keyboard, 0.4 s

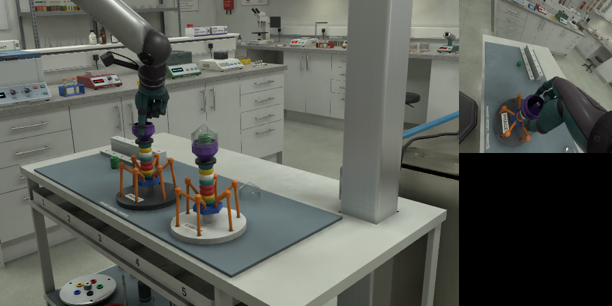R -227 286 1186, -17 98 -2, -8 1 100, 38, tips 15 10 125, 15 82 125, 6 45 63, -10 43 56, -22 42 51. Base. Camera 486, -1 29 96, 100 3 0

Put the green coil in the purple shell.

> d21 r24 w4 z7 thumb 0 -3 0 index 0 4 0 middle 0 0 10 ring 0 -2 6 little 1 -2 4
